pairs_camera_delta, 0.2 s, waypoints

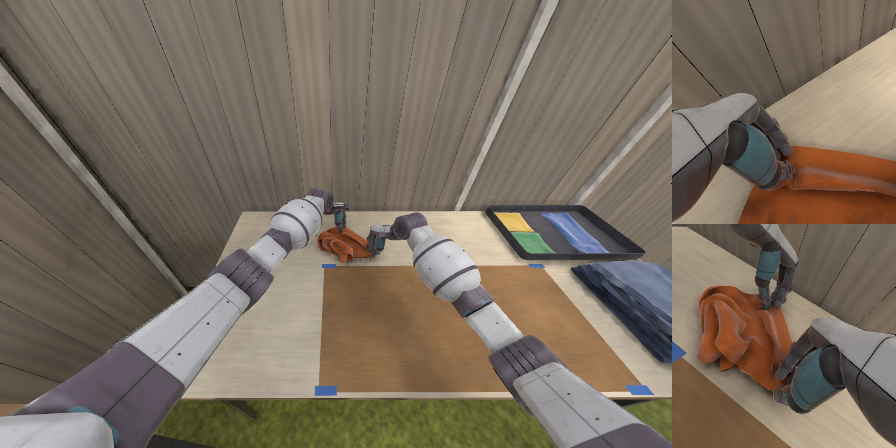R 158 115 955, -19 80 57, -24 -60 76, 9, tips 21 43 153, 30 73 155, 6 73 154. L 25 13 1068, 19 80 58, -20 60 -77, 10, tips 21 -43 153, 30 -73 155, 6 -73 154. Base. Head 0 42. Camera 1550, 0 -74 -67

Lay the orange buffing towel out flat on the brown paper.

R: position x=+1 y=+0 z=+1 rotation rx=-0.1 ry=+0.0 rz=+0.0 grip=+1 thumb thumb_x=+0 thumb_y=+0 thumb_z=+0 index index_x=+0 index_y=+0 index_z=+0 middle middle_x=+0 middle_y=+1 middle_z=+0 | L: position x=+0 y=+2 z=+1 rotation rx=-0.2 ry=+0.1 rz=-0.1 grip=+1 thumb thumb_x=+0 thumb_y=+0 thumb_z=+0 index index_x=+0 index_y=+0 index_z=+0 middle middle_x=+0 middle_y=-2 middle_z=+1 | base forward=+0 left=-2 turn_left=+0.0 | head pan=+0.0 tilt=-0.1
